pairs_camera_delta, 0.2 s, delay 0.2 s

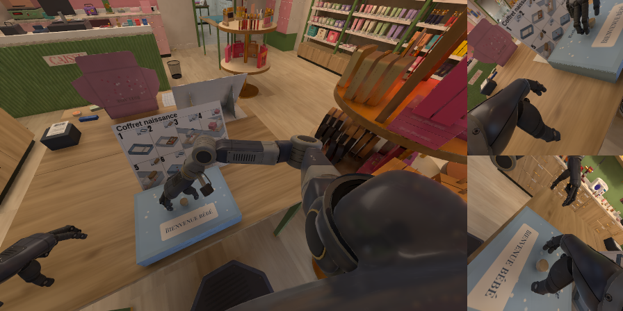R -179 164 553, 0 66 75, -92 29 -25, 75, tips 15 1 124, 23 92 126, 6 91 125, -10 41 65, -21 40 59. L -457 276 423, -1 66 75, -9 75 -65, 91, tips 15 6 124, 24 -100 125, 6 -99 125, -10 -40 66, -22 -39 59. Base. Head -26 49. Camera 615, 0 -66 -75

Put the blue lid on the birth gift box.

R: position x=+16 y=-27 z=-33 rotation rx=-0.1 ry=+3.0 rz=+3.0 grip=-1 thumb thumb_x=+0 thumb_y=+0 thumb_z=+0 index index_x=+0 index_y=-1 index_z=+0 middle middle_x=+0 middle_y=+0 middle_z=+0 ring ring_x=+0 ring_y=-1 ring_z=+1 little little_x=+0 little_y=+0 little_z=+1 | L: position x=+0 y=+0 z=+0 grip=+1 thumb thumb_x=+0 thumb_y=+0 thumb_z=+0 middle middle_x=+0 middle_y=+0 middle_z=+0 ring ring_x=+0 ring_y=+0 ring_z=+0 little little_x=+1 little_y=+0 little_z=-1 | base forward=+0 left=+0 turn_left=+0.0
